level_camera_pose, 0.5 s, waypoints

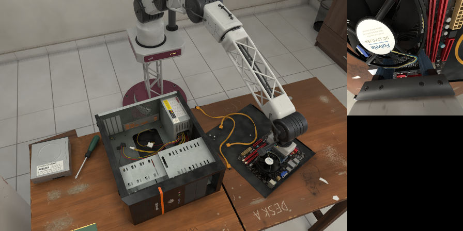R 419 1011 639, 0 100 0, -62 0 78, 58. Camera 1034, 0 76 64, 100 0 0
R605753410500600500438500578058

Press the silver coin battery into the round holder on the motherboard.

R606736413498600498438500578058
